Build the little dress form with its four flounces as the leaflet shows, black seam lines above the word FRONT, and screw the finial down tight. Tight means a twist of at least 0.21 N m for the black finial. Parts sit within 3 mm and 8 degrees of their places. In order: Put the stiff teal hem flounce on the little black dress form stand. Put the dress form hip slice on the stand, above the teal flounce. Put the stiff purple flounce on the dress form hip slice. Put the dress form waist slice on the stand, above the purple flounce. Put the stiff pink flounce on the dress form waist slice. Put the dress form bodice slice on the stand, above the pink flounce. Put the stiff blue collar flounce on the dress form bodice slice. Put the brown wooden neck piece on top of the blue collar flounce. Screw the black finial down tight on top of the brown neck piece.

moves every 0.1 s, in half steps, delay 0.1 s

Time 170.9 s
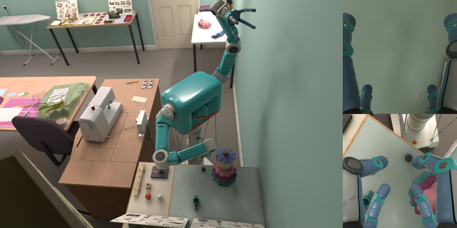C544 R515822478480590538592531476044t500471623i529500623m500529623r471500623e456781444 L577631530551513415427454449126t500573623i573500623m500427623r427500623e577689589

R502532510492464492500e520504500
R502532510492464492500e516494498
R502534510492464492500e518498500
R502534510492464492500
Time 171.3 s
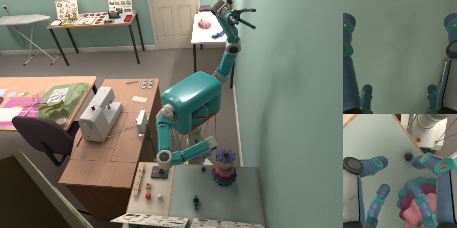C544 R515831480475594525597524503045t500471623i529500623m500529623r471500623e460782444 L577631530551513415427454449126t500573623i573500623m500427623r427500623e577689589

R502534510492462490500
R502534510494462490500
R500534512494464490500
R500534510496464490500
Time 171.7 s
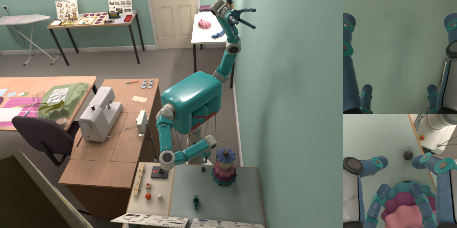C544 R516839482477596513594519529045t500471623i529500623m500529623r471500623e463785445 L576631530551513415427454449126t500573623i573500623m500427623r427500623e577689589

R502534510496464490500
R502534508496464490500
R502532510498464488500
R502532510498464488500
